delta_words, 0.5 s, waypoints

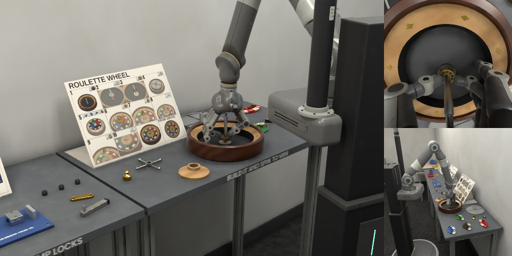R 119 659 1690, -5 100 0, -99 -5 -15, 22, tips 0 -23 156, 30 71 185, 0 22 159, -30 58 184. Base. Camera 701, 0 35 94, 100 0 0

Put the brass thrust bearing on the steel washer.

R right 2 down 1 away 1 tipaway 0 open 4t500502507i500505497m500505498r500486500 B500500500
